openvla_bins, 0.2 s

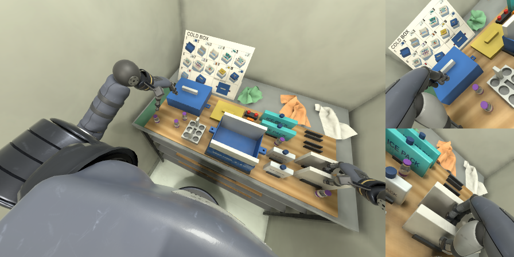R 537 193 548, 0 50 87, 44 -78 44, 21, tips 15 28 125, 24 62 126, 7 65 125, -10 40 66, -21 39 60. L -115 -125 601, 0 50 87, -60 69 -40, 96, tips 15 12 123, 21 -106 124, 4 -106 125, -13 -107 122, -28 -104 102. Base. Camera 683, 0 -50 -87

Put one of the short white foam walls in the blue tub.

128 128 128 128 128 128 30 128 130 128 128 125 128 128 126 128 128 128 128 128 128 128 128 128 128 128 128 128 255 128 128 128 128 128 128 128 128 128 128 128 128 128 128 128 128 128 128
